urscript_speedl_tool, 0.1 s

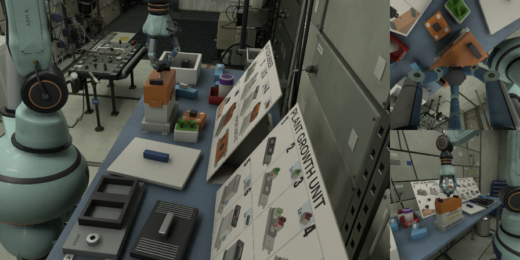R -97 372 1033, 0 100 0, -98 0 -18, 33, tips 0 -24 146, 21 12 146, -22 12 146. Base. Camera 573, 2 51 86, 100 -3 0

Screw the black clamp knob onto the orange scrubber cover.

speedl(in_tool([0.000, -0.001, 0.010, 0.00, 0.00, 0.00]), a=5)
rq_move(224)
set_thumb([0.000, 0.000, 0.000])
set_index([0.000, 0.000, 0.000])
set_middle([0.000, 0.000, 0.000])
set_base([0.000, 0.000, 0.00])
